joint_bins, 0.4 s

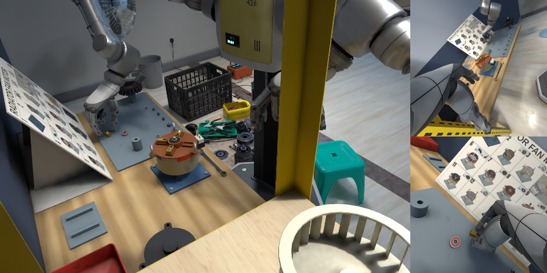R joints 100 56 -108 116 -133 58 -78, 596 -155 20, 8 0 -100, 100 -1 8, 12, tips 15 31 134, 17 71 136, 7 47 80, -11 43 71. L joints 118 115 -123 115 -53 53 134, 438 390 187, -1 0 -100, -61 79 0, 104, tips 9 10 133, 26 -112 134, 7 -112 135, -11 -43 71. Torso joints 660. Base. Camera 930 704 553, -53 -63 -56, -72 69 -8

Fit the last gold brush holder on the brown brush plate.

127 127 128 127 127 128 128 15 129 132 128 128 123 128 128 128 128 128 128 128 128 128 128 128 128 128 128 254 128 128 128 128 128 128 128 128 128 128 128 128 128 128 128 128
